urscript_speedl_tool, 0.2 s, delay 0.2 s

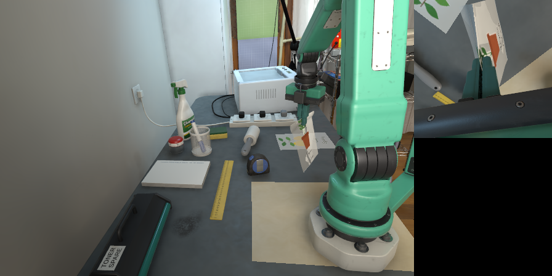R 290 338 802, 0 100 5, 73 3 -68, 2. Camera 490, -4 42 91, 100 9 0

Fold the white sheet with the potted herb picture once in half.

speedl(in_tool([0.004, -0.057, -0.006, 0.16, 0.07, 0.68]), a=5)
rq_move(248)
